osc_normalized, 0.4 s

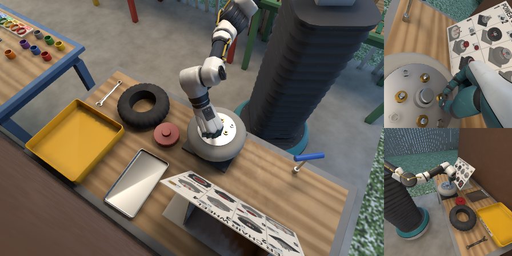R 495 -470 136, 0 0 -100, 83 55 0, 1, tips 15 35 125, 16 58 125, 7 45 63, -10 42 56, -22 41 51. Base. Camera 921 -519 887, -51 -3 -86, -3 100 -1

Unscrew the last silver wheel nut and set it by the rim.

[-0.001, 0.006, 0.012, -0.002, -0.002, 0.468, 1.00, 0.000, 0.000, 0.000, 0.000, 0.000, 0.000, 0.000, 0.000, 0.000, 0.000, 0.000, 0.000, 0.000, 0.000, 0.000, 0.000, 0.000, 0.000]
